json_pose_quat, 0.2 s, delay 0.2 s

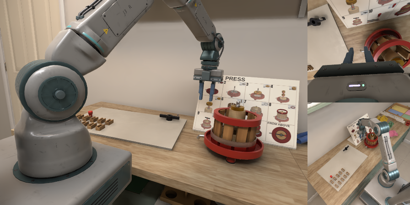R 596 -238 182, 0 0 -100, -10 -99 0, 32. Base. Camera -193 -337 344, 89 38 -24, 41 -91 4
{"arm": {"position": [0.596, -0.238, 0.182], "rotation": [0.002, 0.999, -0.051, -0.001], "gripper": 0.032}, "base": [0.000, 0.000, 0.000]}

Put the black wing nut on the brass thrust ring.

{"arm": {"position": [0.615, -0.204, 0.174], "rotation": [0.002, 0.995, 0.100, 0.000], "gripper": 0.037}}
